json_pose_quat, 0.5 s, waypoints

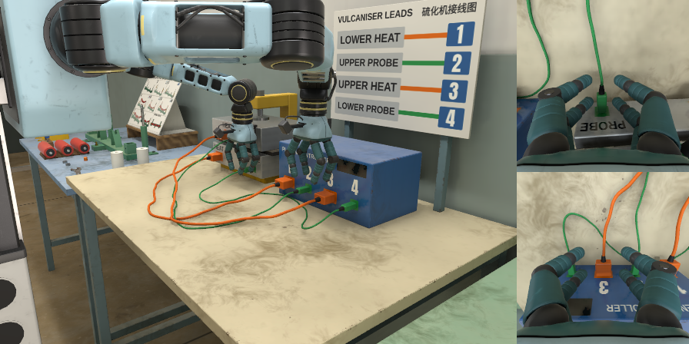R 516 -206 114, -3 0 -100, -1 100 0, 48, tips 19 -32 131, 19 32 131, -19 33 131, -19 -32 131. L 540 114 59, 0 8 -100, 0 100 8, 28, tips 19 22 131, 19 -22 131, -19 -22 131, -19 22 131. Base. Camera -110 -878 375, 56 78 -27, 81 -59 -1
{"right": {"position": [0.516, -0.206, 0.114], "rotation": [0.016, 0.005, -1.000, -0.001], "gripper": 0.048, "thumb": [0.019, -0.032, 0.131], "index": [0.019, 0.032, 0.131], "middle": [-0.019, 0.033, 0.131], "ring": [-0.019, -0.032, 0.131]}, "left": {"position": [0.540, 0.114, 0.059], "rotation": [0.001, 0.001, -0.999, -0.038], "gripper": 0.028, "thumb": [0.019, 0.022, 0.131], "index": [0.019, -0.022, 0.131], "middle": [-0.019, -0.022, 0.131], "ring": [-0.019, 0.022, 0.131]}, "base": [0.000, 0.000, 0.000]}

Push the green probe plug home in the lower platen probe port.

{"right": {"rotation": [0.010, 0.000, -1.000, -0.001], "gripper": 0.049}, "left": {"position": [0.540, 0.114, 0.051], "rotation": [0.000, 0.001, -0.999, -0.033], "thumb": [0.019, 0.022, 0.130]}}
